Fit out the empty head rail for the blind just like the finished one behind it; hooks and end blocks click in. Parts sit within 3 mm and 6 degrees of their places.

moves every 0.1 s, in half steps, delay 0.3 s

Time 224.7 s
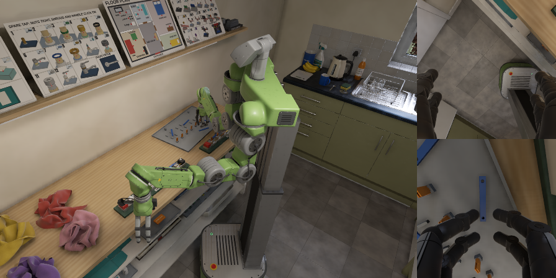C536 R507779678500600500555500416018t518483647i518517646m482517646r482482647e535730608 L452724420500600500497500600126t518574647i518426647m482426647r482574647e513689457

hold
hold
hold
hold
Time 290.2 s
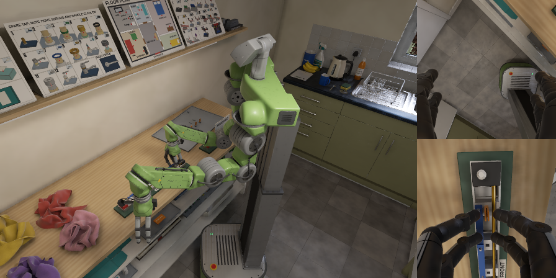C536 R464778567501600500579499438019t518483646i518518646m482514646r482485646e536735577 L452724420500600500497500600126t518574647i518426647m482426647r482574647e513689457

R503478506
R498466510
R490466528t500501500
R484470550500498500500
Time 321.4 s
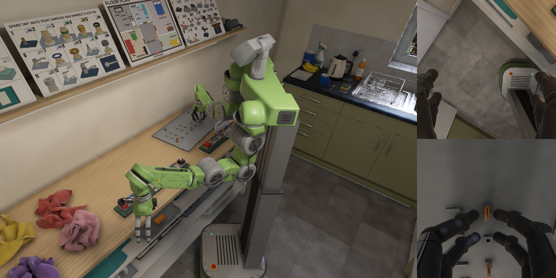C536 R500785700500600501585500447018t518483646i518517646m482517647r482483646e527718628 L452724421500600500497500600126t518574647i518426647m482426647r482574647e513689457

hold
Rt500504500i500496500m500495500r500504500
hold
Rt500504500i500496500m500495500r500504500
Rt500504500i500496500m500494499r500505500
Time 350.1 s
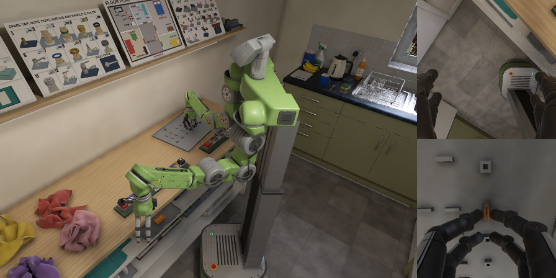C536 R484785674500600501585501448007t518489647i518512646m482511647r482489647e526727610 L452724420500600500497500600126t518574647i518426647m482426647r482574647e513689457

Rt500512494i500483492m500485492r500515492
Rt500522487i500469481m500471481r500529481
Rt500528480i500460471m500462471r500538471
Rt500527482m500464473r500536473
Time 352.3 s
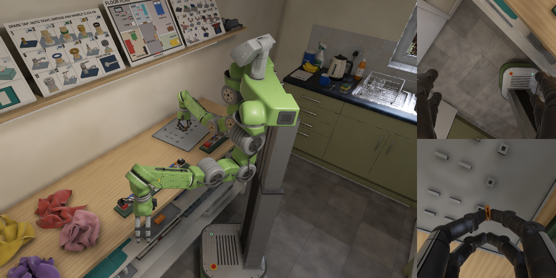C536 R473773649499600502600501490000t518495646i518510646m482504645r482495645e528726596 L452724420500600500497500600126t518574647i518426647m482426647r482574647e513689457

R458498389499442501500
R457498388499442501500
R456498391497444500500
R459500394497444500500
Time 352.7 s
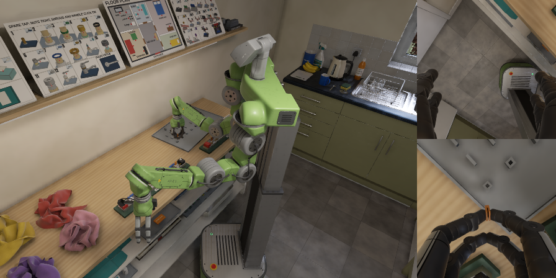C536 R464771625500600501595500532000t518495646i518510646m482504645r482495645e530725588 L452724420500600500497500600126t518574647i518426647m482426647r482574647e513689457

R458500392497442500500
R457498388499442501500
R458498386497442503500
R461498389496444501500
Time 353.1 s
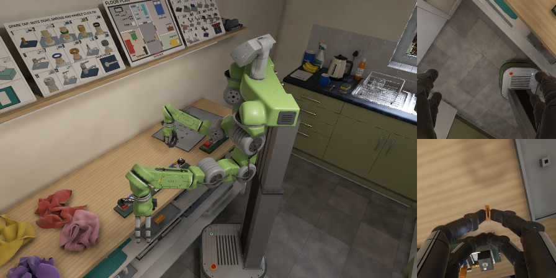C536 R454771601500600501573500569000t518495646i518510646m482504645r482495645e527724583 L452724420500600500497500600126t518574647i518426647m482426647r482574647e513689457

R458496389497444500500
R457494388499442501500
R458496386499442501500
R458496386499442501500
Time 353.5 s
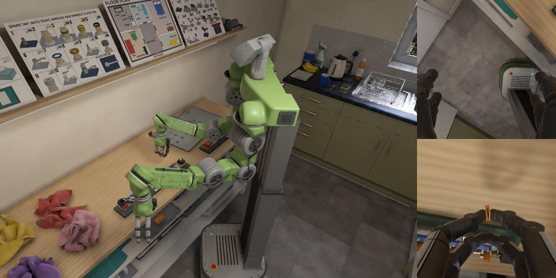C536 R444771577500600500537500593000t518495646i518510646m482504645r482495645e521722578 L452724420500600500497500600126t518574647i518426647m482426647r482574647e513689457

R458494389497444503500
R457494388496444501500
R457496388497442500500
R457496388499442501500
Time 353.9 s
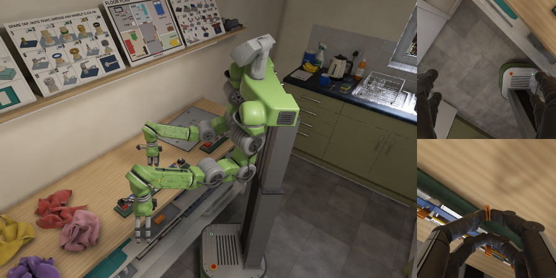C536 R436771555500600500500499600000t518495646i518510646m482504645r482495645e509718569 L452724420500600500497500600126t518574647i518426647m482426647r482574647e513689457

R458498389497444503500
R461498392497444503500
R464502408497452503500
R468508426497462503500t500525484i500459471
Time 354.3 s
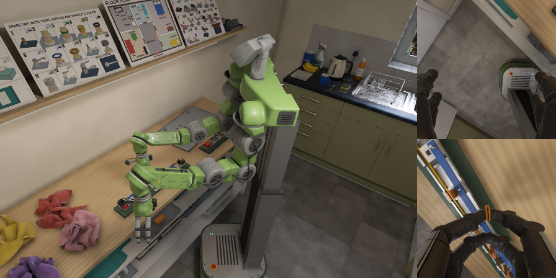C536 R426770531501600500459500591000t518495646i518510646m482504645r482495645e496710557 L452724420500600500497500600126t518574647i518426647m482426647r482574647e513689457

R479512454497474503500
R490512474497486503500
R495512491497494503500
R497506500
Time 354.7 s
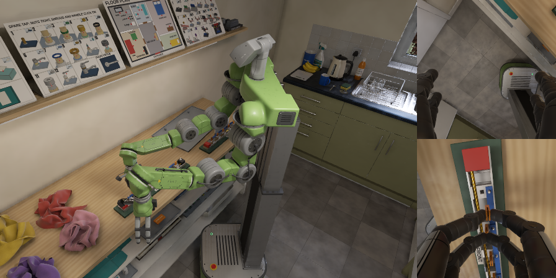C536 R417772507501600500426501567000t518495646i518510646m482504645r482495645e484698544 L452724420500600500497500600126t518574647i518426647m482426647r482574647e513689457

R501504501
R503500503
hold
hold
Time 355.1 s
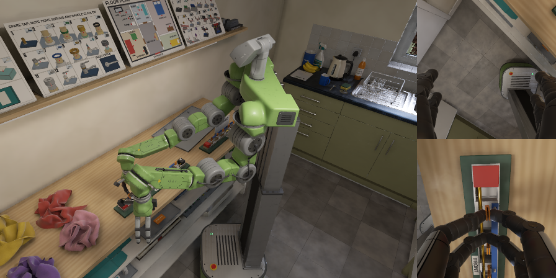C536 R415774503501600500421501562000t518495646i518510646m482504645r482495645e481695541 L452724420500600500497500600126t518574647i518426647m482426647r482574647e514689458

hold
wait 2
R504496507
hold
R505498506
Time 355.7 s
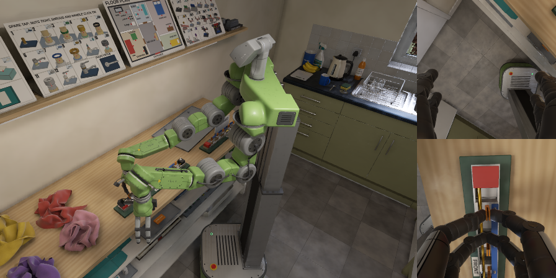C536 R415775503500600499421501562000t518495646i518510646m482504645r482495645e481695541 L452724420500600500497500600126t518574647i518426647m482426647r482574647e513689457

hold
hold
hold
R507498502503500503500
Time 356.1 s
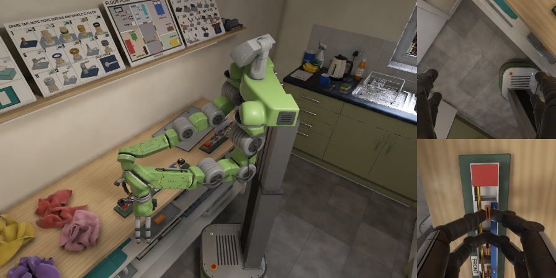C536 R415775504500600499421501562000t518495646i518510646m482504645r482495645e482696541 L452724420500600500497500600126t518574647i518426647m482426647r482574647e513689457

R508500503504500504500
R508504503
R506506503
R503508503
R503508503
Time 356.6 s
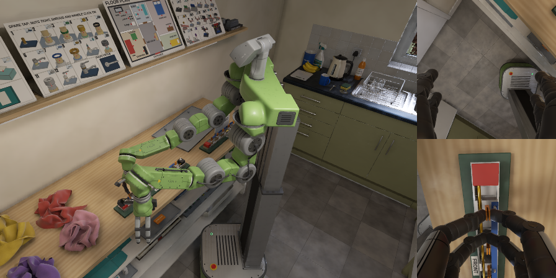C536 R415775504499600500421499562000t518495646i518510646m482504645r482495645e483697541 L452724420500600500497500600126t518574647i518426647m482426647r482574647e513689457

R503508503
R506508503
R506506503
R504506504
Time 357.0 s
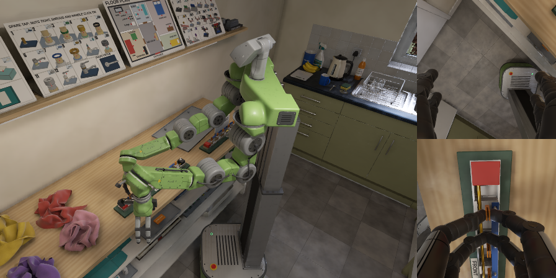C536 R416777504499600501421498562000t518495646i518510646m482504645r482495645e483697541 L452724420500600500497500600126t518574647i518426647m482426647r482574647e513689457

R504506504
hold
hold
R503498503500500500500
